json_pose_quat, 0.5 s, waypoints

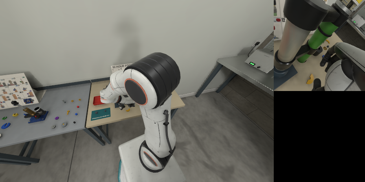R 463 27 833, 0 -1 -100, 25 -97 0, 27, tips 23 33 155, 24 100 157, 9 62 105, -14 57 94, -31 55 85. Base. Head -23 48. Camera 14 126 1521, 62 -26 -74, -39 -92 0
{"arm": {"position": [0.463, 0.027, 0.833], "rotation": [0.003, 0.992, 0.128, -0.002], "gripper": 0.027, "thumb": [0.023, 0.033, 0.155], "index": [0.024, 0.100, 0.157], "middle": [0.009, 0.062, 0.105], "ring": [-0.014, 0.057, 0.094], "little": [-0.031, 0.055, 0.085]}, "base": [0.000, 0.000, 0.000], "head": [-0.398, 0.830]}

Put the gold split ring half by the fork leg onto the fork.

{"arm": {"position": [0.464, 0.026, 0.758], "rotation": [-0.002, 0.996, 0.091, 0.003], "thumb": [0.023, 0.032, 0.155], "little": [-0.030, 0.055, 0.085]}}
